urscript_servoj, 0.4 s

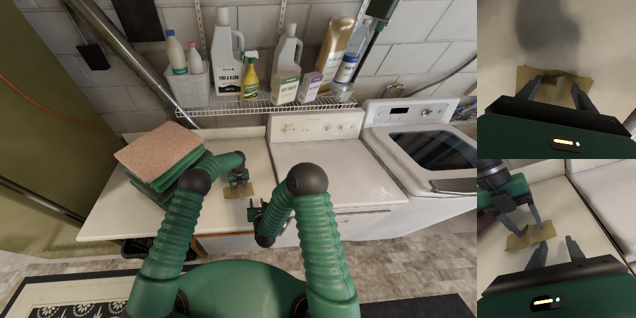R joints -7 53 18 139 22 -70 -13, 495 -94 58, 82 5 -57, 6 -100 1, 44. L joints -9 68 18 61 -20 53 41, 603 4 18, 0 0 -100, 22 -98 0, 72. Torso joints 740. Base. Head 2 49. Camera 113 -26 837, 65 3 -76, 3 -100 -2
servoj([-0.1176, 0.9285, 0.3174, 2.4301, 0.3836, -1.2227, -0.2273]) # right
rq_move(153) # right
servoj([-0.1531, 1.1940, 0.3190, 1.0580, -0.3561, 0.9294, 0.7081]) # left
rq_move(88) # left
set_torso([0.740])
set_base([0.000, 0.000, 0.0000])
set_head([0.0341, 0.8536])

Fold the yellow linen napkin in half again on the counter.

servoj([-0.1539, 1.1974, 0.3176, 1.0600, -0.3566, 0.9236, 0.7092]) # left
set_base([0.000, 0.000, 0.0001])
